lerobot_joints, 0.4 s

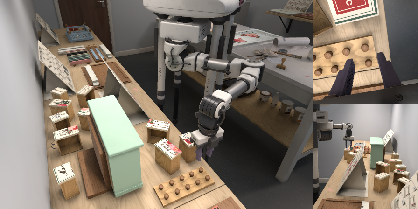R joints -93 93 89 110 87 90 108, 614 289 106, 1 0 -100, -82 57 -1, 38. Torso joints 676. Base. Camera 1205 406 718, -73 -40 -55, -48 88 0
{"j1.pos": -92.7, "j2.pos": 93.3, "j3.pos": 88.9, "j4.pos": 109.7, "j5.pos": 86.5, "j6.pos": 89.6, "j7.pos": 108.0, "grip.pos": 35, "t1.pos": 675.8, "forward.pos": 0.0, "left.pos": 0.0, "turn_left.pos": 0.0}

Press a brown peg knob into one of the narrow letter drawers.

{"j1.pos": -92.5, "j2.pos": 92.4, "j3.pos": 90.4, "j4.pos": 109.9, "j5.pos": 88.0, "j6.pos": 88.6, "j7.pos": 107.7, "grip.pos": 38, "t1.pos": 675.8, "forward.pos": 0.0, "left.pos": 0.0, "turn_left.pos": 0.0}
